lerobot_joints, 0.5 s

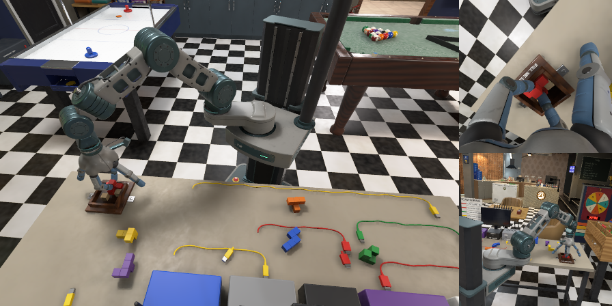R joints 60 -40 39 85 1 56 -48, 570 -304 61, 1 -1 -100, 89 45 0, 15, tips 0 -17 158, 109 0 150, 0 17 158, -110 0 149. Torso joints 558. Base. Camera 748 293 695, -59 -37 -72, -54 84 1
{"j1.pos": 59.8, "j2.pos": -39.7, "j3.pos": 39.0, "j4.pos": 84.5, "j5.pos": 0.9, "j6.pos": 55.6, "j7.pos": -47.6, "grip.pos": 9, "thumb_x.pos": 0.0, "thumb_y.pos": -16.8, "thumb_z.pos": 157.7, "index_x.pos": 109.3, "index_y.pos": 0.0, "index_z.pos": 149.7, "middle_x.pos": 0.0, "middle_y.pos": 17.4, "middle_z.pos": 157.7, "ring_x.pos": -109.6, "ring_y.pos": 0.0, "ring_z.pos": 148.9, "t1.pos": 557.8, "forward.pos": 0.0, "left.pos": 0.0, "turn_left.pos": 0.0}

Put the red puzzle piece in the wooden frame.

{"j1.pos": 59.8, "j2.pos": -39.8, "j3.pos": 39.7, "j4.pos": 85.2, "j5.pos": 0.9, "j6.pos": 54.2, "j7.pos": -47.5, "grip.pos": 11, "thumb_x.pos": 0.0, "thumb_y.pos": -19.1, "thumb_z.pos": 157.7, "index_x.pos": 109.5, "index_y.pos": 0.0, "index_z.pos": 149.5, "middle_x.pos": 0.0, "middle_y.pos": 19.3, "middle_z.pos": 157.5, "ring_x.pos": -109.2, "ring_y.pos": 0.0, "ring_z.pos": 149.1, "t1.pos": 557.8, "forward.pos": 0.1, "left.pos": 0.0, "turn_left.pos": 0.0}
